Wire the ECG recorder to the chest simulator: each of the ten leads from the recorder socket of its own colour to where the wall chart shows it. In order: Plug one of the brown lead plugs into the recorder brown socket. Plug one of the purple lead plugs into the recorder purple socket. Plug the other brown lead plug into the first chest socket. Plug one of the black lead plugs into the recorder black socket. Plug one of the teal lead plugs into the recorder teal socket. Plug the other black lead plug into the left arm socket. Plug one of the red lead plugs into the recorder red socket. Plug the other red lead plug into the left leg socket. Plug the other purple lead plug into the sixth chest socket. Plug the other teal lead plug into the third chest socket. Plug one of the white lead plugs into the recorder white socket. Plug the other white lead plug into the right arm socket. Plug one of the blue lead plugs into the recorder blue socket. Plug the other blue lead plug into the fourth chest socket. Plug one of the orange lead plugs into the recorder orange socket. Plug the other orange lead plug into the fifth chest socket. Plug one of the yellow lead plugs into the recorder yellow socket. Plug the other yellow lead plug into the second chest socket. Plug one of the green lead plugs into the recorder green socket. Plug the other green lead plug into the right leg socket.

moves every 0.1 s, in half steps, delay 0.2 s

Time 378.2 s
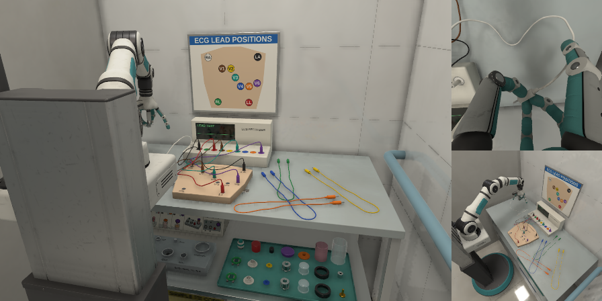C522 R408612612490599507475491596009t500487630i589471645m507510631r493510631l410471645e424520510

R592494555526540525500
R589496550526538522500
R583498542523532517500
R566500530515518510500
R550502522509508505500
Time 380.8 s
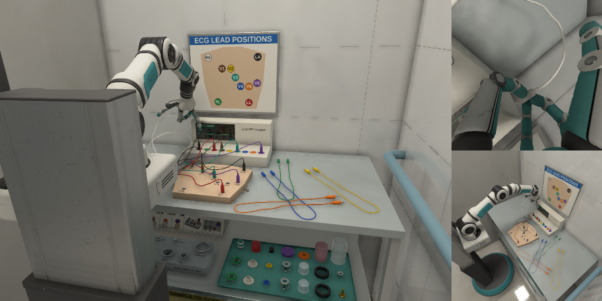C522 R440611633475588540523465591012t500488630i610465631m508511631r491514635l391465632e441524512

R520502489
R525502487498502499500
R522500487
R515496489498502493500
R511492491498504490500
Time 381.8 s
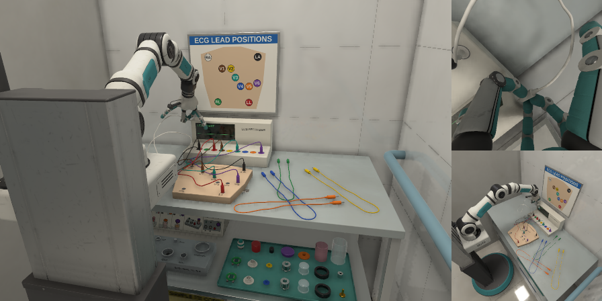C522 R446610630486591538523466591011t500488630i609465631m508510630r493514635l389464631e440520510

R510492495498504487500
R508492494496506486500
R511492494496506486500r496502504l499499499
R512494495498504487500r494503504
R514494493498504487500r495504504
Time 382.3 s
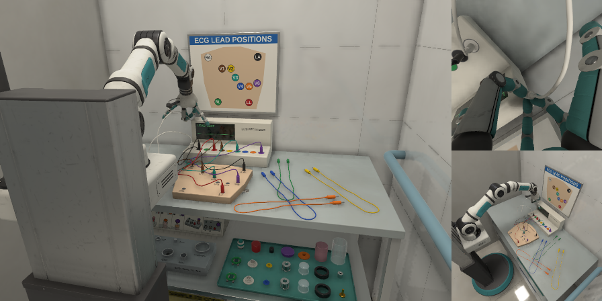C522 R449608629498594535523466591011t500488630i609465631m509510630r493512635l389464631e438519510

R514494493498504490500r498503503
R515492495498504493500m494491492l500500499
R512492495498502496500r500502503
R508492491
R498484472
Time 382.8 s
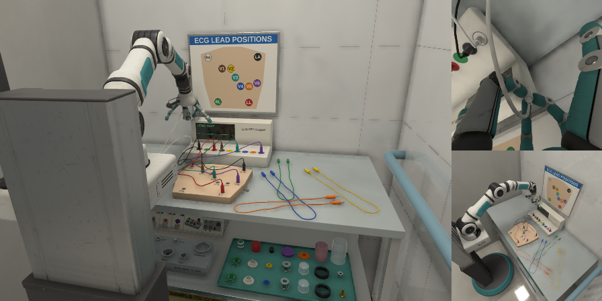C522 R452607628507594533523466591015t500488630i609465631m509511630r488517640l389464630e437519510

R490478447
R491482413496500502500
R496494388492500503500
R503504376489500506500
R507508372486500507500
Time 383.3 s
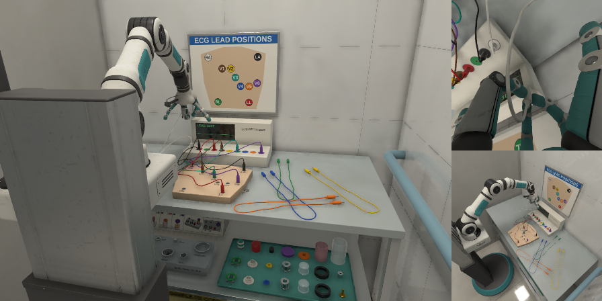C522 R451604615507595531523468592016t500488630i609465631m508511630r487518642l390464630e436503499

R516508368482500508500
R523508369480500511500
R532514374475498513500
R535524385471498515500
R532548414475498513500
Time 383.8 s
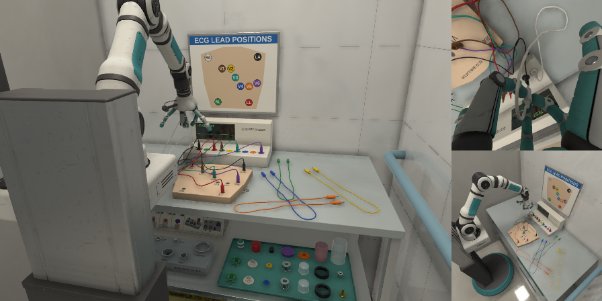C522 R455607580500598518525482595015t500488630i609465631m508511630r487518642l390464630e439489483

R524574444481500510500
R515590471
R506590490496500502500
R500578494
R500560497
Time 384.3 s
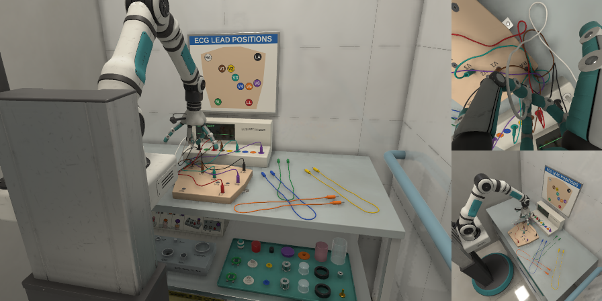C522 R461624563492600502525500597015t500488630i609465631m508511630r487518642l390464630e445495490

R500532497
hold
hold
hold
R500502500498500496500
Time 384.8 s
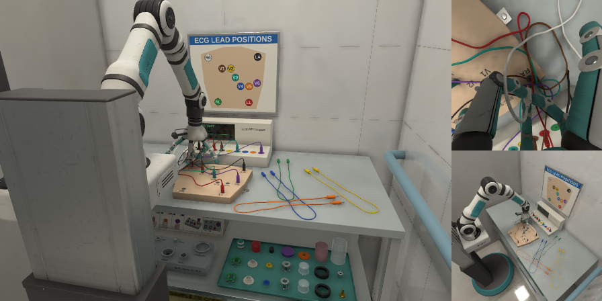C522 R460635563492600502525500597015t500488630i609465631m508511630r487518642l390464630e446499493

R499506502498500490500
R499508502499500489500
R499508502498500490500
R500504500498500493500
hold
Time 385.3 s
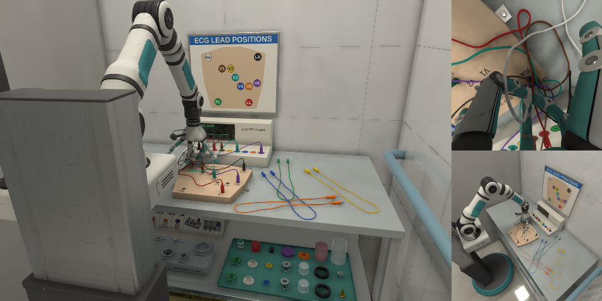C522 R460637564498600501525500597015t500488630i609465631m508511630r487518642l390464630e444500495

hold
hold
R494500492
R486502488
R484504488
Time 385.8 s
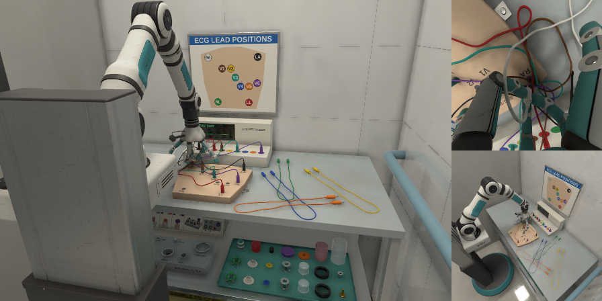C522 R460637564500600500525500597015t500488630i609465631m508511630r487518642l390464630e444500495

R487506491
R492508493
R498510496
R503508497
R503506497
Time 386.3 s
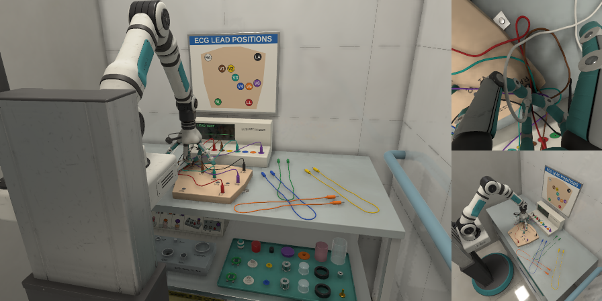C522 R457639562500600500525500597015t500488630i609465631m508511630r487518642l390464630e442501496

hold
hold
hold
R507498498
R513494498
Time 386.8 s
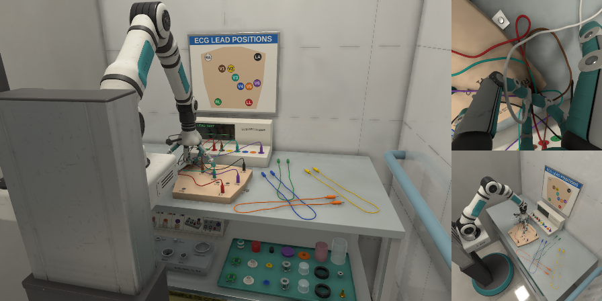C522 R457640562500600500525500597015t500488629i609465631m508511630r487518642l390464630e443501496

R518494500
R523496501
R526498501
R524498502
R523500501
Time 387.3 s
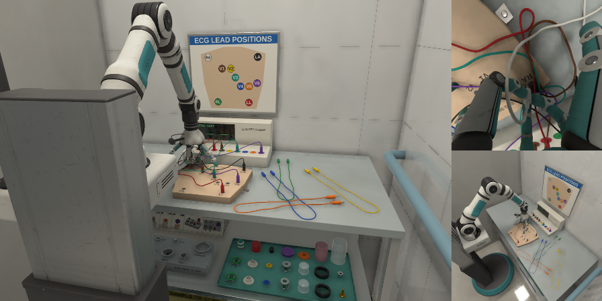C522 R461640562500600500525500597015t500488629i609465631m508511630r487518642l390464630e445502496

R523500501
R516498500
R506496500
R495490496
R490484497
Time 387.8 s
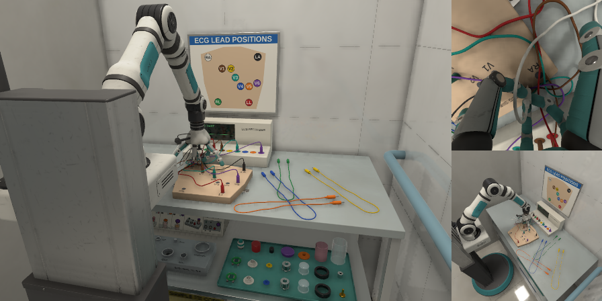C522 R466640563500600500525500597015t500488629i609465631m508511630r487518642l390464630e447502496

R486484498
R487488500
R487494500
R487496500
R486498501
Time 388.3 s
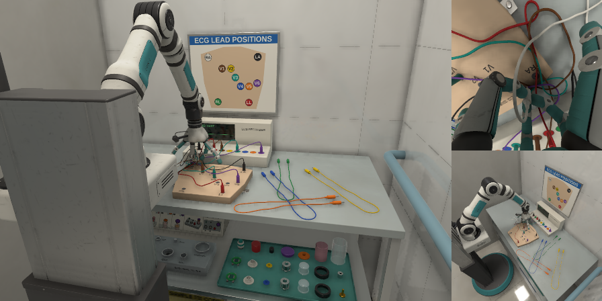C522 R463637563500600500525500597015t500489629i609465631m508511630r487518642l390464630e445501495

R489498501
R493498499
hold
hold
hold
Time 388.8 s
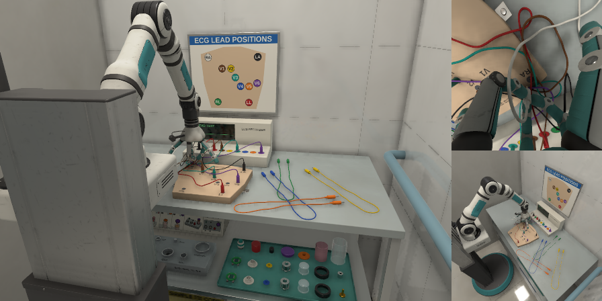C522 R460637564500600500525500597015t500489629i609465631m508511630r487518642l390464630e444500495

R494502492
R489508485
R490512487
R497512495
R495508503
R488502511
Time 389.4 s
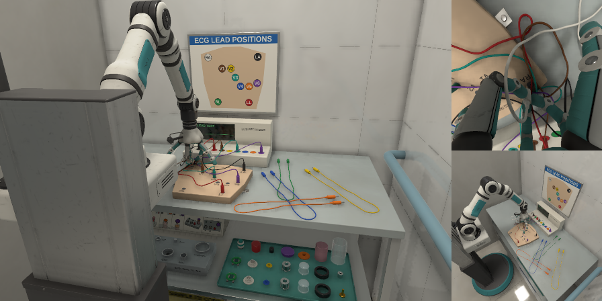C522 R458639562500600500525500597015t500489629i609465631m508511630r487518642l390464630e443501496

R485500514
R484500515
R484498513
R485496511
R492496506
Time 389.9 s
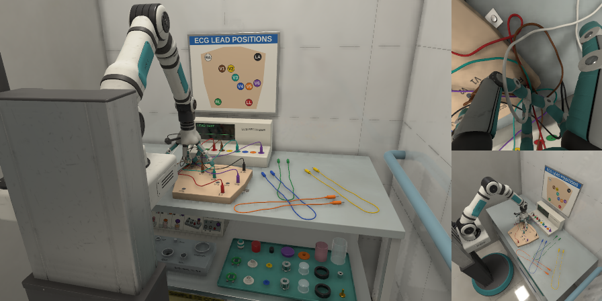C522 R454640565500600500525500597015t500489629i609465631m508511630r487518642l390464630e441503498

hold
R505494494
R512488489
R516486487
R518490489
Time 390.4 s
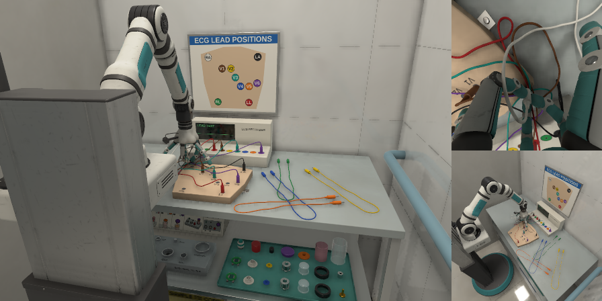C522 R453639566500600500525500597015t500489629i609465631m508511630r487518642l390464630e441502497

R518494492
R518494494
R518494494
R518496494
hold
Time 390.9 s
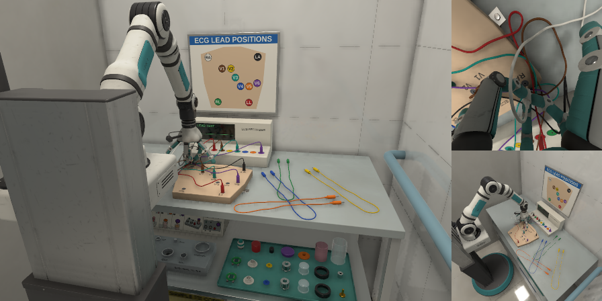C522 R458638565500600500525500597015t500489629i609465631m508511630r487518642l390464630e443501496

hold
R501496498
hold
hold
hold
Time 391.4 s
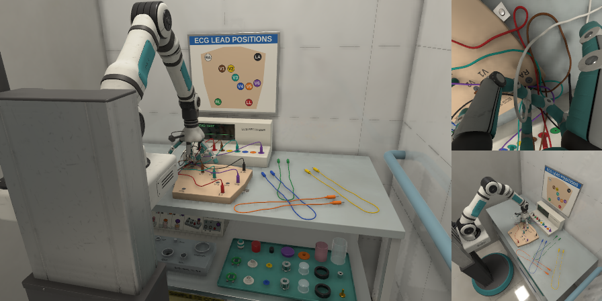C522 R460637564500600500525500597015t500489629i609465631m508511630r487518642l390464630e444501495

R497504497
R493508496
R490510497
R491508495
R494508495
R498506496
